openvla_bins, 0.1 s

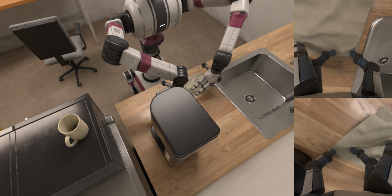R 170 12 907, 5 51 86, 46 -78 43, 38, tips 0 -28 145, 23 102 129, 0 27 146, -23 102 129. L 387 -76 946, 4 51 86, 89 -41 20, 38, tips 0 28 145, 23 -99 132, 0 -27 147, -23 -103 129. Camera 1723, -5 -51 -86

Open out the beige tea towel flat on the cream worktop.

127 125 123 128 128 128 81 128 128 128 128 128 128 128 128 128 128 128 128 128 125 123 128 128 128 82 128 128 128 128 128 128 128 128 128 128 128 128
